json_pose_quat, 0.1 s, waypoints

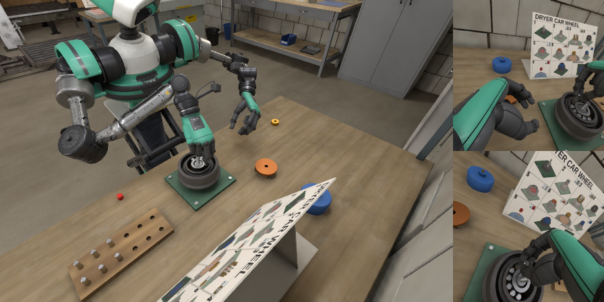R 535 -63 987, 0 0 -100, 97 -25 0, 2, tips 15 36 124, 24 53 125, 6 54 125, -10 43 56, -22 42 51. L 510 103 993, 0 -74 -67, -100 0 0, 28, tips 15 -25 124, 24 -68 125, 6 -68 125, -10 -41 66, -22 -40 60. Base. Camera 942 -367 1471, -53 51 -68, 69 72 0
{"right": {"position": [0.535, -0.063, 0.987], "rotation": [0.001, 0.792, 0.610, 0.000], "gripper": 0.002, "thumb": [0.015, 0.036, 0.124], "index": [0.024, 0.053, 0.125], "middle": [0.006, 0.054, 0.125], "ring": [-0.010, 0.043, 0.056], "little": [-0.022, 0.042, 0.051]}, "left": {"position": [0.510, 0.103, 0.993], "rotation": [0.288, 0.646, -0.646, 0.288], "gripper": 0.028, "thumb": [0.015, -0.025, 0.124], "index": [0.024, -0.068, 0.125], "middle": [0.006, -0.068, 0.125], "ring": [-0.010, -0.041, 0.066], "little": [-0.022, -0.040, 0.060]}, "base": [0.000, 0.000, 0.000]}

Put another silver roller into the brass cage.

{"right": {"position": [0.534, -0.062, 0.972], "rotation": [0.001, 0.789, 0.614, 0.001], "gripper": 0.000, "thumb": [0.015, 0.045, 0.121], "index": [0.023, 0.050, 0.123], "middle": [0.006, 0.048, 0.122], "ring": [-0.010, 0.043, 0.055]}, "left": {"position": [0.511, 0.103, 0.993], "rotation": [0.286, 0.650, -0.641, 0.290], "gripper": 0.027, "middle": [0.006, -0.067, 0.125], "ring": [-0.010, -0.040, 0.065]}, "base": [0.000, 0.000, -0.001]}
